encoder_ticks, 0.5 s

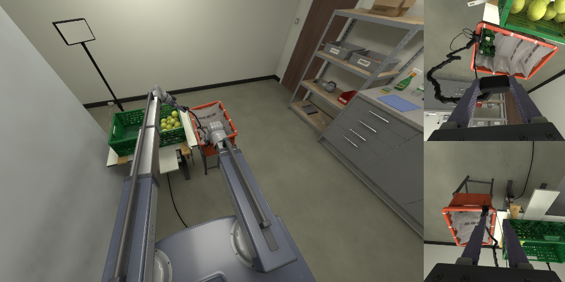R joints 1 5 21 0 -65 0, 579 -179 1102, 42 0 -91, 1 100 0, 32. L joints -7 220 226 34 -76 -66, 935 -67 1127, 18 -57 -80, 94 35 -4, 56. Torso joints 831. Camera 38 -25 1778, 62 -19 -76, -29 -96 0
2057,5,21,2048,1307,2045,32,1972,220,226,2439,1184,1293,56,831

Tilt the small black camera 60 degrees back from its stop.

2055,4,20,2047,1309,2047,32,2000,213,218,2523,1191,1244,40,832
